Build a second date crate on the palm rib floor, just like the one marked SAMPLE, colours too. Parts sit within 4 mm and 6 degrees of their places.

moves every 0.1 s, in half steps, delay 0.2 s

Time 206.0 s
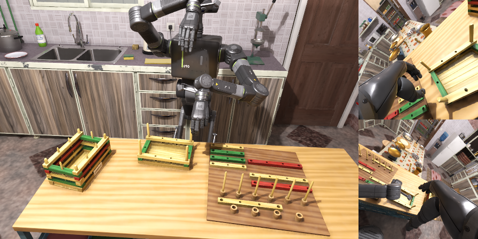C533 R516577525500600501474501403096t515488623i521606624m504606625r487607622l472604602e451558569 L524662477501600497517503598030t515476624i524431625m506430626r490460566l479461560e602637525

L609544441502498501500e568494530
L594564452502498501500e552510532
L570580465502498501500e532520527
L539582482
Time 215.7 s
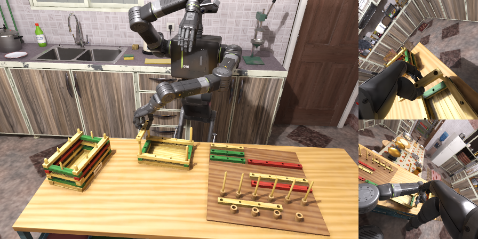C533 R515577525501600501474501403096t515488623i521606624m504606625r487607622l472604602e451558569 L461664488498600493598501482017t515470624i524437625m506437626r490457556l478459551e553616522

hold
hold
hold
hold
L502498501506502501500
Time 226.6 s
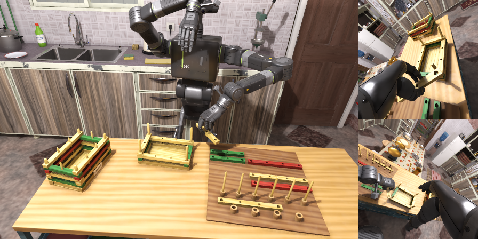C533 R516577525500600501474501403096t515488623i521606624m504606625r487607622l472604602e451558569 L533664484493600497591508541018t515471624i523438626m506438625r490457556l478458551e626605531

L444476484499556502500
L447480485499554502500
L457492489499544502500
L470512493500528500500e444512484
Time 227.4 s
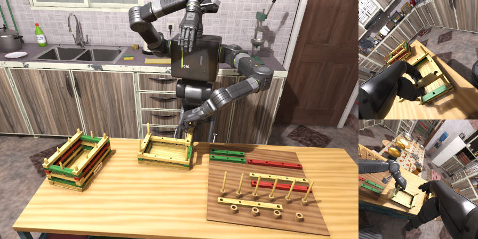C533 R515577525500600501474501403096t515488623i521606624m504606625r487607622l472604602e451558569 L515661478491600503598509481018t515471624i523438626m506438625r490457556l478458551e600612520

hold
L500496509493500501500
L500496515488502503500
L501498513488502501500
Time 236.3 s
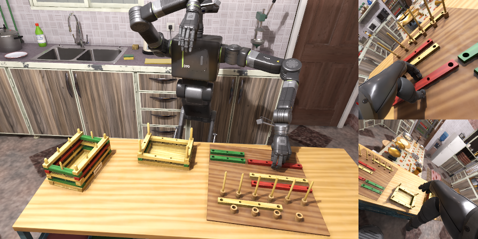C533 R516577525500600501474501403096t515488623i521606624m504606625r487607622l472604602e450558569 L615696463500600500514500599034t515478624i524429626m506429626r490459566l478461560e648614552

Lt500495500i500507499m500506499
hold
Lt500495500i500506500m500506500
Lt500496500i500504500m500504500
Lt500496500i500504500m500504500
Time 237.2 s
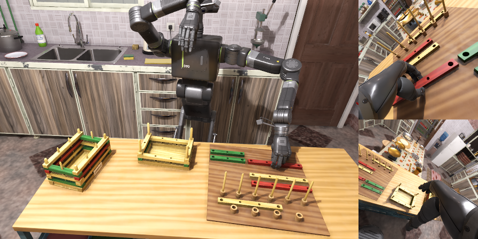C533 R516577525500600501474501403096t515488623i521606624m504606625r487607622l472604602e450558569 L615696463500600500514500599019t515472625i524438626m506438626r490459566l478461560e648614552

Lt501487496i499505498m500505497
Lt501489497m500505498r500500497l501500497
L497492501t501489497i499507498m500506498r500500497l501499497
L495466502
L490434502r500500497l500500498
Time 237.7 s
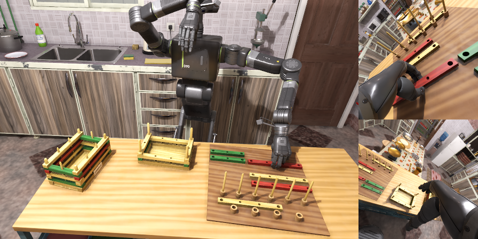C533 R516577525500600501474501403096t515488623i521606624m504606625r487607622l472604602e450558569 L615696463500600500514500599018t515470624i523437625m506437625r490460563l479461557e648614552

L469406501l500500498
L441396500r500499497l500500498
L406414500e485478476
L381442502500502500500r500499498l500499499e469478456
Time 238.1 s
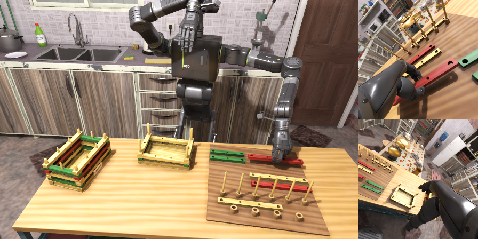C533 R516577525500600501474501403096t515488623i521606624m504606625r487607622l472604602e450558569 L613686463500600500514500599017t515470624i523438625m507438625r490460560l479460554e649612554

L364462501
L359470501i500506499r500499498l500499499
L361474502503502499500
L361474502e431488434
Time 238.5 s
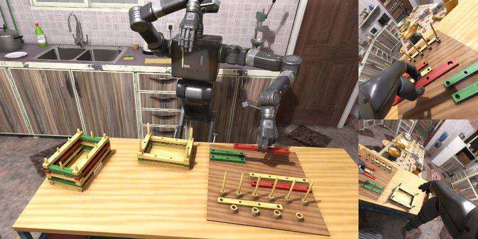C533 R515577525500600501474501403096t515488623i521606624m504606625r487607622l472604602e450558569 L591672463500600500515500599017t515470624i523438625m507438625r490459558l479459552e644607547

L363474503500502500500e424482436
L362474505e416482439
L360472504e408486442
L363472503500502500500e401490447
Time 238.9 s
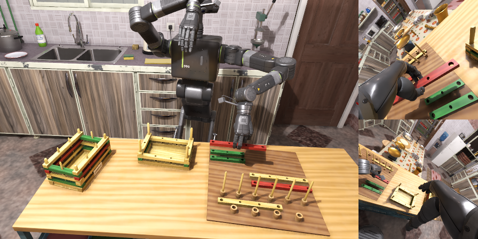C533 R516577525500600501474501403096t515488623i521606624m504606625r487607622l472604602e451558569 L563668463500600501516499599017t515470624i524438626m507438625r490458556l478459551e630605534

L361472502e394490453
L364472501e389490460
L364474501e385490469
L366476502500502500500e377490476
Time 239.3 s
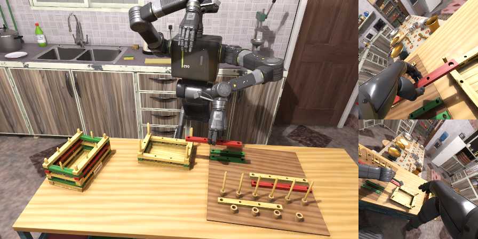C533 R515577525500600501474501403096t515488623i521606624m504606625r487607622l472604602e451558569 L536663463500600501517499599017t515470624i524438626m507438625r490458556l478459551e610602523

L366476502e375492486
L361472502e366494496
L366476502
L376490504497502501500
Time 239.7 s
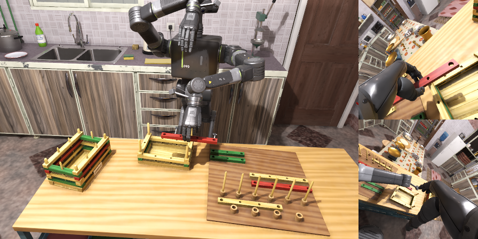C533 R515577525500600501474501403096t515488623i521606624m504606625r487607622l472604602e451558569 L508658462500600502518498598017t515470624i524438626m507438625r490458556l478459551e585600518

L415516504
L457536503
L490530498
hold
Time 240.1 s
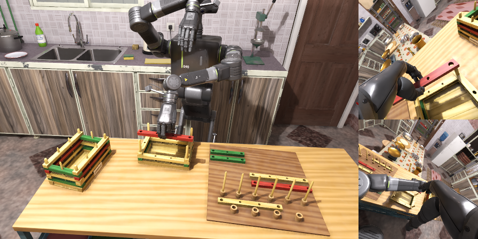C533 R515577525501600501474501403096t515488623i521606624m504606625r487607622l472604602e451558569 L484657463500600501519499598017t515470624i524438626m507438625r490458556l478459551e561602520

hold
L503496503500500500500
hold
hold
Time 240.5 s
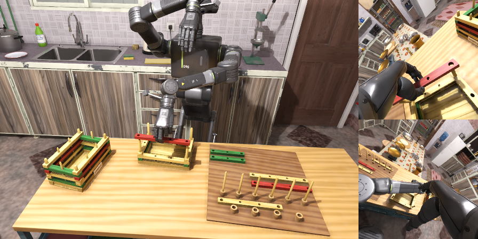C533 R515577525500600501474501403096t515488623i521606624m504606625r487607622l472604602e451558569 L482661462500600501519499598017t515470624i524438626m507438625r490458556l478459551e559605520

L503504503497498501500
L507510505495498502500
L505510504497498503500
L503504503
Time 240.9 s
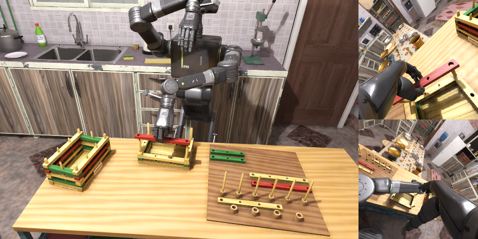C533 R515577525501600501474501403096t515488623i521606624m504606625r487607622l472604602e451558569 L482661463500600500518500598017t515470624i524438626m507438625r490458556l478459551e560605520

hold
L501500503
hold
hold
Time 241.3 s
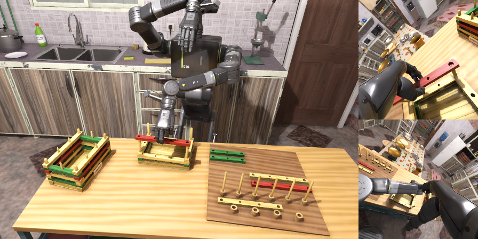C533 R515577525500600501474501403096t515488623i521606624m504606625r487607622l472604602e451558569 L483663463498600499517501598017t515470624i524438626m507438625r490458556l478459551e561606520

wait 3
L502496501
hold
hold
L504506502499500502500
L504514502500502504500
L504512502
L501502503e500496500
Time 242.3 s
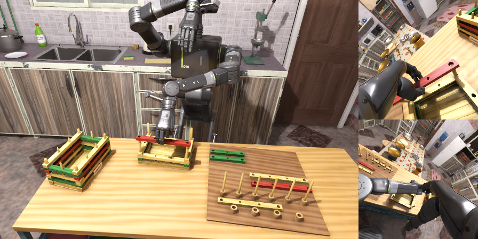C533 R515577525501600501474501403096t515488623i521606624m504606625r487607622l472604602e451558569 L483664463498600499517502598017t515470624i524438626m507438625r490458556l478459551e562606520

hold
hold
hold
hold
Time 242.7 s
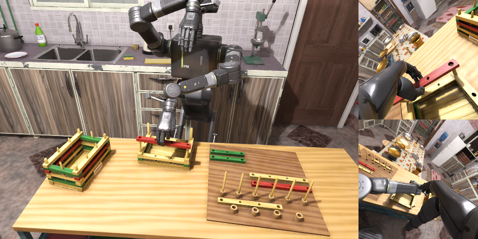C533 R515577525500600501474501403096t515488623i521606624m504606625r487607622l472604602e451558569 L484665463497600499518502598017t515470624i524438626m507438625r490458556l478459551e563606519

L497512501i498507498r499499499l500499500
L495530502499500497500
L497546503498500495500
L498550504
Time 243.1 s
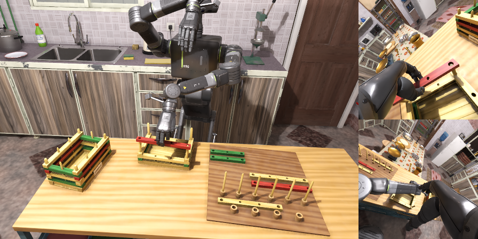C533 R515577525500600501474501403096t515488623i521606624m504606625r487607622l472604602e451558569 L483667463497600499518501598017t515470624i524438626m507438625r490458556l478458551e562607519

L501550503
L501544503
L499532502
L499520502
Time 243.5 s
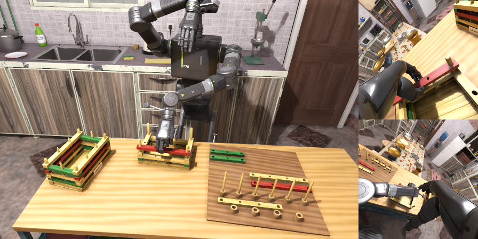C533 R515577525501600501474501403096t515488623i521606624m504606625r487607622l472604602e451558569 L483677463499600498518502598017t515470624i523438626m507438625r489457556l478458551e560612520

L501508503
hold
hold
L502500501
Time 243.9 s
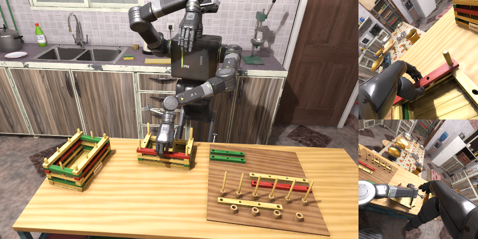C533 R515577525500600501474501403096t515488623i521606624m504606625r487607622l472604602e451558569 L483681463499600498518502598017t515470624i523438626m507438625r489457556l478458551e559616520

hold
Lt501495499i500503499m500503499
Lt500499500i500499500m500500501
Lt500501500m500499500
Lt500501500i500498500m500498500
Lt500502500i500498500m500498499
Lt500503500i500497500m500497500
Lt500506500i500493500m500493500r500501504l501502502
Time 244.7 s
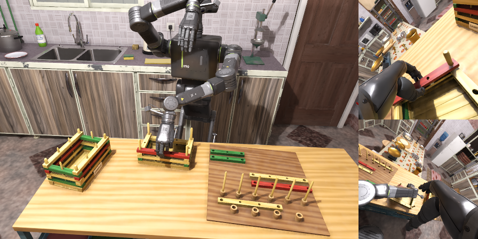C533 R515577525500600501474501403096t515488623i521606624m504606625r487607622l472604602e451558569 L483681463499600498518502598021t515472624i524436626m507436625r489457556l478458551e559616520

Lt500504500l500501503
Lr501503504l501502506
Lr500501505l500500504
L499490502r500501505l500500502
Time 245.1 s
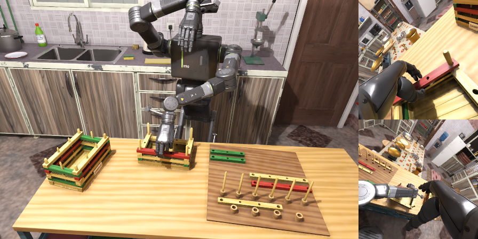C533 R515577525501600501474501403096t515488623i521606624m504606625r487607622l472604602e451558569 L483681463499600498518502598032t515477624i524430626m507430625r490458559l478460553e559616520

L499478502r500500504l500500502
L501458503e503472497
L504436500r500500502
L519416496r500500501l501500501
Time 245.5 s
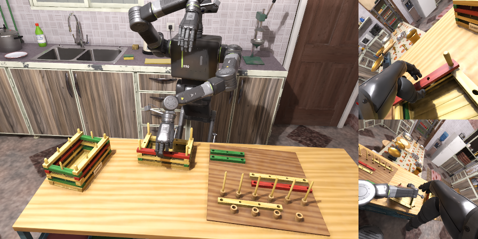C533 R515577525500600501474501403096t515488623i521606624m504606625r487607622l472604602e451558569 L483680463499600498518502598034t515478624i524429626m507429625r490460564l478460557e559615520

L543400491
L578412482500498500500e573448489
L608448473l500501501e594468489
L627490469e606492492
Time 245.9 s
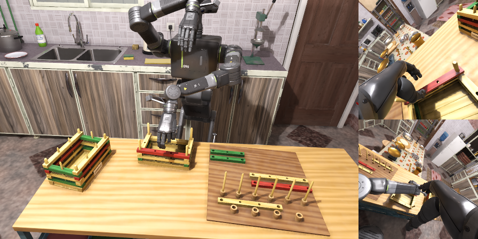C533 R515577525501600501474501403096t515488623i521606624m504606625r487607622l472604602e451558569 L487664461499600498518502598034t515478624i524429626m507429625r490460566l479460559e565606519

L633520467e608508498
L629530465e601516505
L629534465503498499500e593518513
L628532467e587516517
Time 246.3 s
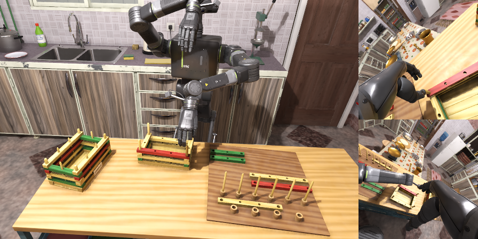C533 R515577525501600501474501403096t515488623i521606624m504606625r487607622l472604602e451558569 L510660455499600498517502598034t515478624i524429626m507429625r490460566l479461560e586602518

L629530465
L630542468
L629536465
L628534467500498500500e558520521
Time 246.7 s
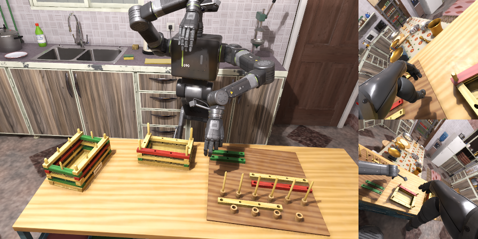C533 R516577525500600501474501403096t515488623i521606624m504606625r487607622l472604602e451557568 L537667448499600499517501599034t515478624i524429626m507429625r490460566l478461560e604606521

L626534466e549516522
L628532467e542520519
L626528466e534522517
L628536467501498498500e521528512
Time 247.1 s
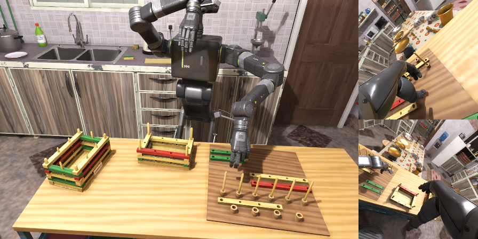C533 R516577525500600501474501403096t515488623i521606624m504606625r487607622l472604602e451558569 L563676440499600500516500599034t515478624i524429626m507429625r490460566l478461560e617610525

L628534467e512528507
L620532470
L615528472
L590522479
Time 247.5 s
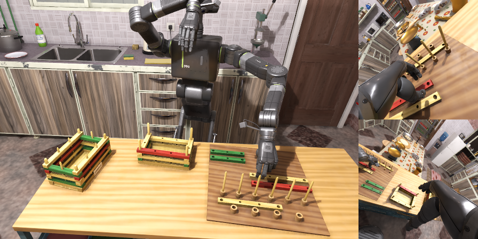C533 R516577525500600501474501403096t515488623i521606624m504606625r487607622l472604602e451558569 L590683433499600500515500599034t515478624i524429626m507429625r490460566l478461560e622615528

L560514487
L528506495
hold
hold
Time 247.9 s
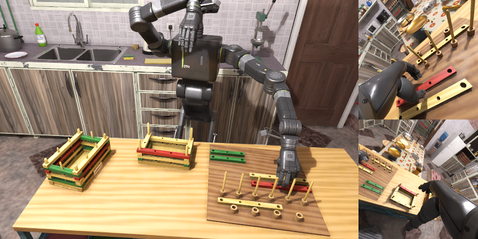C533 R516577525500600501474501403096t515488623i521606624m504606625r487607622l472604602e451558569 L609688428499600500515500599034t515478624i524429626m507429625r490460566l478461560e619622528

hold
L501496503500498500500
hold
hold
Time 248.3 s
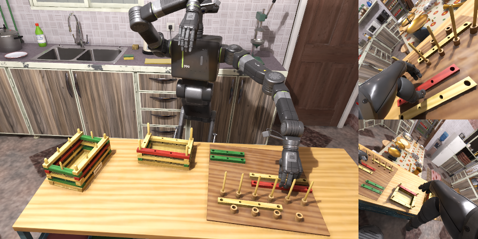C533 R515577525500600501474501403096t515488623i521606624m504606625r487607622l472604602e451558569 L610688428500600500515500599034t515478624i524429626m507429625r490460566l478461560e619622528

hold
hold
L496496505
L494494504
hold
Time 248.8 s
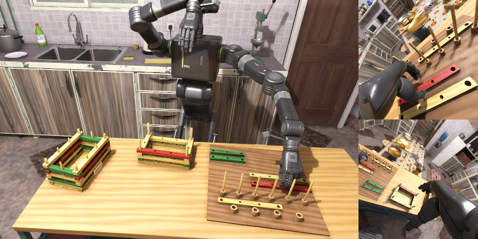C533 R516577525500600501474501403096t515488623i521606624m504606625r487607622l472604602e451558569 L611688428499600500514500599034t515478624i524429626m507429625r490460566l478461560e619622528

hold
hold
L500518504
L501538507
L501542507
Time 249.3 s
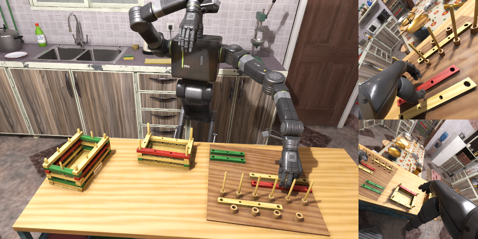C533 R516577525500600501474501403096t515488623i521606624m504606625r487607622l472604602e451558569 L610688428499600500514500599034t515478624i524429626m507429625r490460566l478461560e619622528

L498528504
L499512502
L498502504
hold
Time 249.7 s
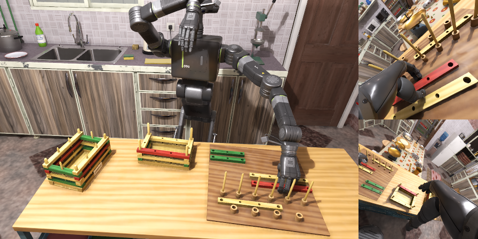C533 R516577525500600501474501403096t515488623i521606624m504606625r487607622l472604602e451558569 L610696428499600500514500599034t515478624i524429626m507429625r490460566l478461560e616627527

Lt500497500i500504500m500503500
Lt500495500i500506500m500505500
Lt500495500i500506500m500505500
Lt500495500i500506500m500505500
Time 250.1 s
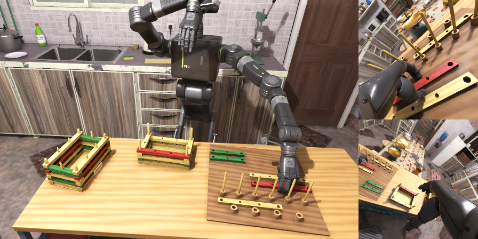C533 R516577525500600501474501403096t515488623i521606624m504606625r487607622l472604602e451558569 L610696428499600500514500599030t515476624i524431626m507430625r490460566l478461560e616627527

Lt500496500i500506500m500505500
Lt500496500i500506500m500505500
Lt500501500i500501500m500505500
Lt500496499i499503499m500501499
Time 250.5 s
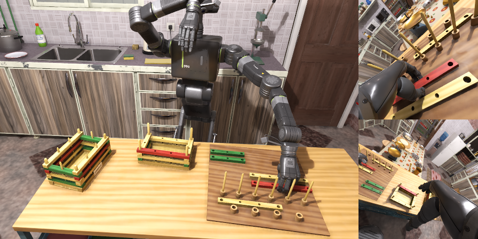C533 R516577525500600501474501403096t515488623i521606624m504606625r487607622l472604602e451558569 L610696428499600500514500599020t515472625i524437626m507437626r490460566l478461560e616627527

Lt501491497i499505498m499502498r500500498l500499499
Lt501486496i499506498m499503498r500500497l501500497
Li499507498m499505498r500500497l501499497
Lm500505498r500500497
L497480503r500500497l501500498
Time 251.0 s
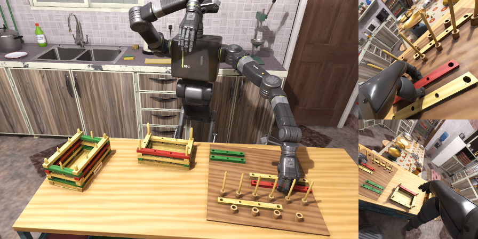C533 R516577525500600501474501403096t515488623i521606624m504606625r487607622l472604602e451558569 L610696428499600500514500599018t515471624i524438626m506438625r490460564l479461558e616627527

L494450504r500500497l500500498
L482416512e541444512
L457396527r500499497l500500498
L428404545
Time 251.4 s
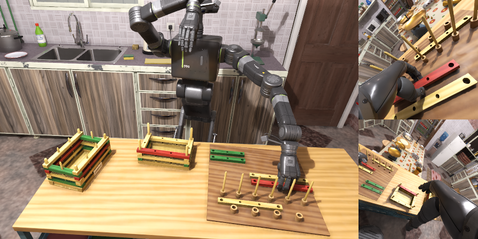C533 R516577525500600501474501403096t515488623i521606624m504606625r487607622l472604602e451558569 L610693428499600500514500599018t515471624i524439626m506438625r490460561l479460555e618625528

L400430558r500499497l500499498
L384460565
L375472569
L374476571502502501500r499499499l500499499e495478496
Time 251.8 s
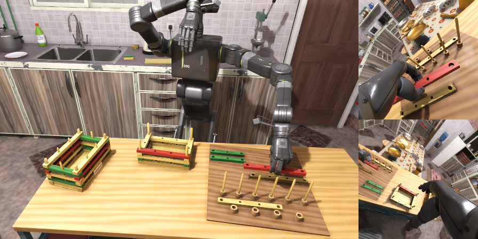C533 R516577526500600501474501403096t515488623i521606624m504606625r487607622l472604602e450558569 L598675435500600500514500599017t515471624i524439626m506438625r490459558l479460553e628612532

L379478571e485478489
L376476572
L374476573r500498499l500500499
L376476572
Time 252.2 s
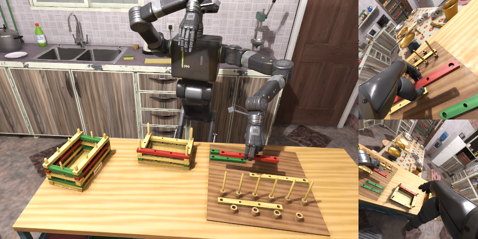C533 R515577525500600501474501403096t515488623i521606624m504606625r487607622l472604602e451558569 L573671449500600500515500599017t515471624i524439626m506438625r490458556l478459552e628607532

L377478570e449484471
L379478571500502500500e439482469
L379478571e429484467
L378480573e421490467
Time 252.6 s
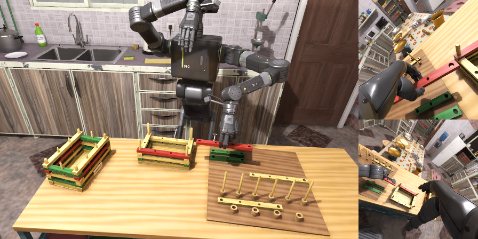C533 R516577525500600501474501403096t515488623i521606624m504606625r487607622l472604602e451558569 L548667463499600500515500599017t515471624i524439626m506438625r490457556l478458551e620605527

L375478574e411490469
L376478572e400486473
L376478572502502501500e393484479
L379478571e390484486
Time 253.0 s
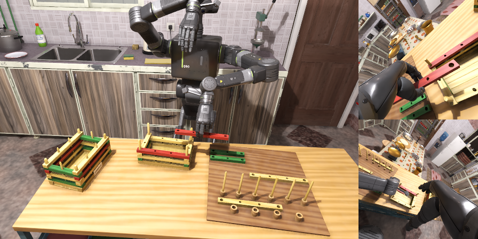C533 R516577525500600501474501403096t515488623i521606624m504606625r487607622l472604602e451558569 L523663478499600500516500599017t515471624i524439626m506438625r490457556l478459551e604603521

L382478570
L402490557
L432508540
L466522522
